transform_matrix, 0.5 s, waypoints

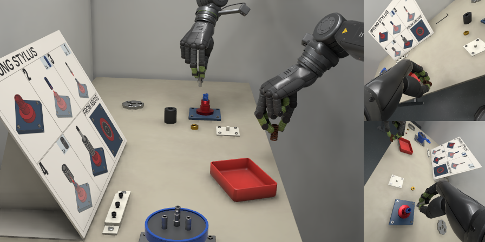R 524 -192 127, 0 0 -100, 50 87 0, 4, tips 15 35 124, 24 54 126, 7 55 126, -10 42 58, -22 41 53. L 413 142 91, 0 0 -100, -100 0 0, 8, tips 15 -34 124, 24 -56 125, 6 -58 125, -10 -43 56, -22 -42 51. Base. Camera 729 1066 427, -12 -94 -33, -99 11 3
right matrix: -0.865 0.502 0.004 0.524 0.502 0.865 0.002 -0.192 -0.003 0.004 -1.000 0.127; gripper: 0.004; thumb: 0.015 0.035 0.124; index: 0.024 0.054 0.126; middle: 0.007 0.055 0.126; ring: -0.010 0.042 0.058; little: -0.022 0.041 0.053
left matrix: -0.003 -1.000 -0.001 0.413 -1.000 0.003 0.003 0.142 -0.003 0.001 -1.000 0.091; gripper: 0.008; thumb: 0.015 -0.034 0.124; index: 0.024 -0.056 0.125; middle: 0.006 -0.058 0.125; ring: -0.010 -0.043 0.056; little: -0.022 -0.042 0.051
base: 0.000 0.000 0.000

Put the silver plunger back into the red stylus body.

right matrix: -0.865 0.501 0.001 0.506 0.501 0.865 0.002 -0.201 0.000 0.003 -1.000 0.111; gripper: 0.000; thumb: 0.014 0.042 0.122; index: 0.023 0.051 0.125; middle: 0.006 0.051 0.123; ring: -0.010 0.043 0.057
left matrix: -0.003 -1.000 0.000 0.413 -1.000 0.003 0.003 0.142 -0.003 0.000 -1.000 0.091; gripper: 0.000; thumb: 0.016 -0.042 0.122; index: 0.024 -0.054 0.125; middle: 0.006 -0.054 0.123; ring: -0.010 -0.043 0.057
